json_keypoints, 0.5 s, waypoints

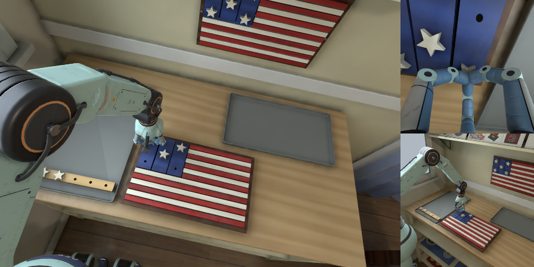R 511 -161 877, 0 0 -100, 39 92 0, 0, tips 0 -5 129, 8 5 129, -7 5 130. Base. Camera 160 -308 1647, 47 -3 -88, 14 -99 10
{"arm": {"points": [511.1, -161.5, 997.0, 507.2, -170.4, 877.0, 515.0, -152.0, 877.0], "thumb": [0.0, -4.5, 129.3], "index": [8.1, 4.8, 128.5], "middle": [-7.0, 5.1, 129.5]}, "base": [0.0, 0.0, 0.000]}

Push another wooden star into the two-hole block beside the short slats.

{"arm": {"points": [511.5, -161.2, 999.7, 507.4, -170.2, 879.7, 515.2, -151.8, 879.7], "thumb": [0.0, -8.6, 132.7], "index": [8.0, 4.9, 132.5], "middle": [-7.6, 4.5, 132.2]}, "base": [0.1, 0.1, 0.000]}
